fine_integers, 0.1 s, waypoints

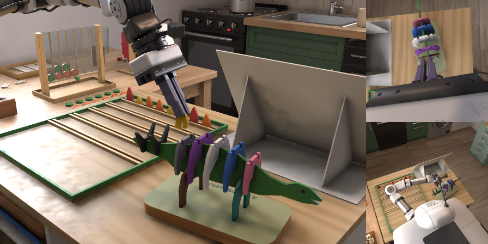R 545 -379 212, 4 -51 -86, -100 -9 1, 5. Base. Camera -56 -838 487, 74 56 -37, 60 -80 0
54466,-37930,21196,20080,-18352,5511,472,0,0,0

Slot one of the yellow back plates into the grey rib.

53126,-38816,20396,20062,-18340,5506,0,-43,-37,-2
